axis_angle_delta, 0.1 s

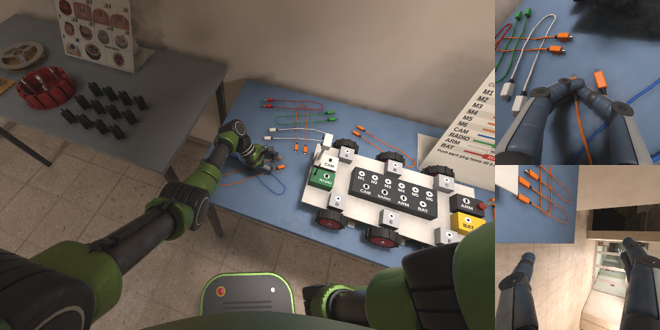R 95 -686 992, 3 -93 -37, 1 -37 93, 126, tips 0 -75 146, 12 74 147, -12 74 147. L 599 -128 821, 25 -72 -64, -95 -4 -32, 0, tips 0 7 142, 12 2 142, -12 -15 147. Base. Head -1 60. Camera 100 -3 1647, 50 -1 -87, -3 -100 0

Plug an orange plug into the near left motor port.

right position: 0.0 0.0 0.0; thumb: 0.0 0.0 0.0; index: 0.0 0.0 0.0; middle: 0.0 0.0 0.0
left position: 0.1 0.1 1.9; thumb: 0.0 -0.4 -0.1; index: 0.0 -0.1 0.1; middle: 0.0 1.3 -0.5
base: 0.0 0.0 0.0
